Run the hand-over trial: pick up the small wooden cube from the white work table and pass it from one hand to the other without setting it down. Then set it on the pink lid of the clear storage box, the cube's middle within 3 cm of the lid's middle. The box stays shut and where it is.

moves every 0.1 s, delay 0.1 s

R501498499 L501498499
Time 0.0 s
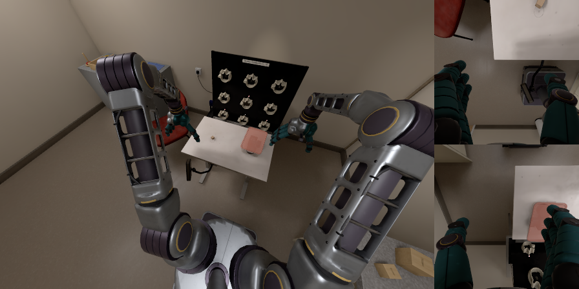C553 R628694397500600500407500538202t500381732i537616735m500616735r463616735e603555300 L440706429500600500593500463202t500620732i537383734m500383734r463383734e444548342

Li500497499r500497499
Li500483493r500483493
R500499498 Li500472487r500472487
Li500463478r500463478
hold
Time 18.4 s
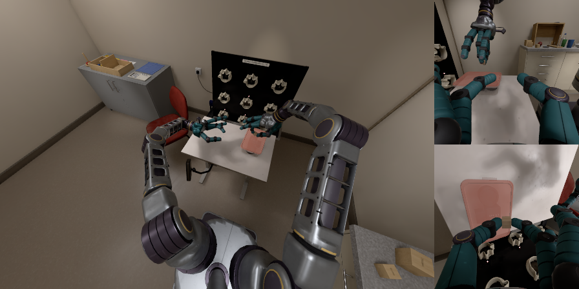C553 R583716443466592521415460534020t500474732i537624732m500522734r463625732e599586325 L509712434593500463463500407056t500543732i537336707m500459734r463336706e415659368

R505519513493501480500
R502520509493500481500
R500520506494499482500
R500518502497500487500
R500515500499500491500
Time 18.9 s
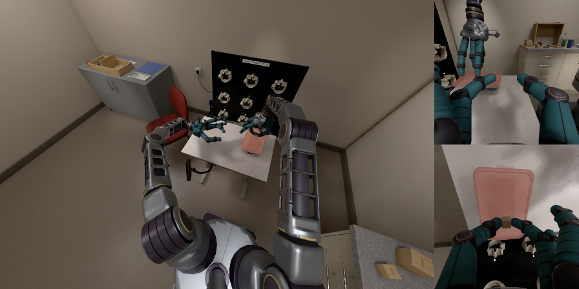C554 R586726449495600508408493537020t500474732i537624732m500522734r463625732e577601337 L509712434593500463463500407056t500543732i537336707m500459734r463336706e415659368

R501509498
hold
hold
R500498498
R500498498500500500500
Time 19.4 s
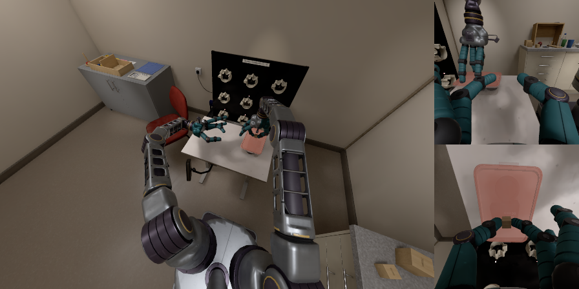C554 R587731449503600506407500537020t500474732i537624732m500522734r463625732e571604339 L509712434593500463463500407056t500543732i537336707m500459734r463336706e415659368

L501498498
hold
hold
L501497497
hold
hold
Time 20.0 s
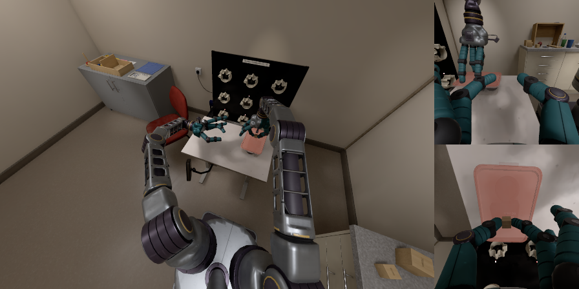C554 R586731449503600506407500537020t500474732i537624732m500522734r463625732e571604339 L510712434593500463463500407056t500543732i537336707m500459734r463336706e415659368

L500498499
R501501499
R501506499
R501512498
R500516498501500501500
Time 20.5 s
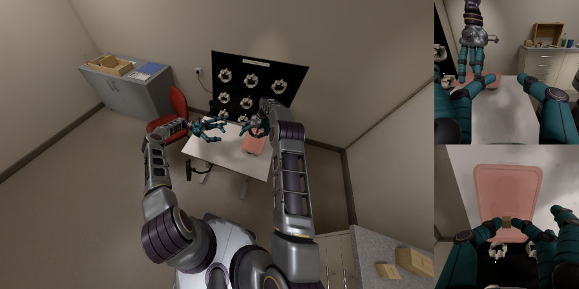C553 R587732449503600506407500537020t500474732i537624732m500522734r463625732e572605339 L509712434593500463463500407056t500543732i537336707m500459734r463336706e415659368

R500515498
R501511498
R501507498
R501505498
hold
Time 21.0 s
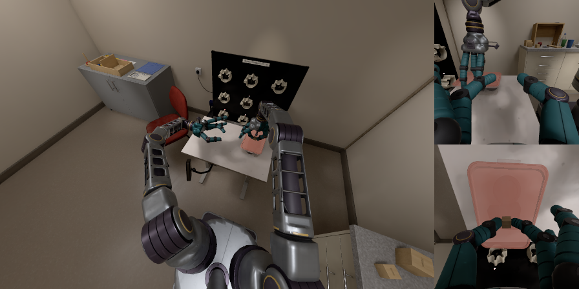C554 R587739449502600507407499537020t500474732i537624732m500522734r463625732e572609340 L509712434593500463463500407056t500543732i537336707m500459734r463336706e415659368

R500501498
hold
hold
Rt500504499m500493498
Rt500501500m500499500
Rt500499500m500501500
